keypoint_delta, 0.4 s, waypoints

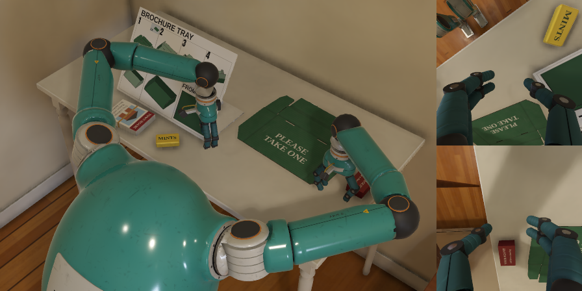R 315 1268 1100, 1 100 0, -77 1 64, 58, tips 0 -38 145, 12 37 147, -12 37 147. L -41 1268 1313, -1 100 0, -28 0 96, 49, tips 0 34 145, 12 -32 146, -12 -32 146. Base. Camera 1369, 0 70 71, 100 0 0

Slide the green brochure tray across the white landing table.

R463499464501500496495499502t500500500i500500500m500500500 L599500518485499498519499502t500500500i500500500m500500500 B500500500
